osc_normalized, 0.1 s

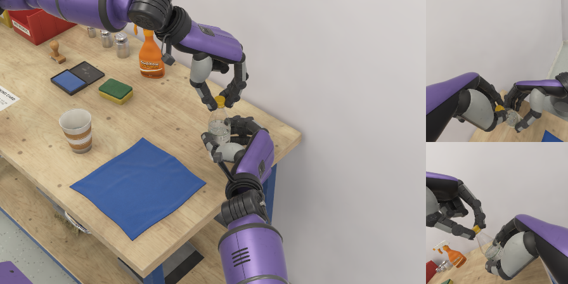R 862 -133 998, 19 94 -29, 98 -19 4, 51, tips 29 41 218, 36 119 219, 7 118 220, -21 115 212, -48 115 191. L 860 -127 1118, 0 0 -100, -89 46 0, 16, tips 38 -62 217, 41 -106 220, 10 -102 217, -17 -75 98, -38 -73 89. Camera -6 -927 2129, 51 49 -71, 68 -73 -1

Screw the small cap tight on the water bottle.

[0.000, 0.000, 0.000, 0.000, 0.000, 0.000, 0.57, 0.000, 0.000, 0.000, 0.000, 0.000, 0.000, 0.000, 0.000, 0.000, 0.000, 0.000, 0.000, 0.000, 0.000, 0.000, 0.000, 0.000, 0.000, 0.000, 0.000, 0.000, 0.99, 0.000, 0.000, 0.000, 0.000, 0.000, 0.000, 0.000, 0.000, 0.000, 0.000, 0.000, 0.000, 0.000, 0.000, 0.000]
